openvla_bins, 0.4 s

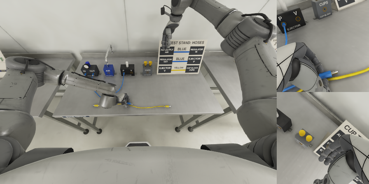R 187 -303 621, 3 91 42, -6 -41 91, 43, tips 14 21 134, 25 80 135, 7 80 135, -11 81 131. L -81 95 739, 35 63 69, -14 77 -63, 4, tips 17 -35 122, 19 -65 123, 7 -47 80, -11 -43 72. Base. Camera 1507, 0 -57 -82

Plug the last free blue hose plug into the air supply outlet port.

128 128 128 128 128 128 105 128 128 128 128 128 128 128 128 128 128 128 128 128 128 128 128 128 128 0 130 106 117 132 149 114 128 128 125 128 128 126 128 128 128
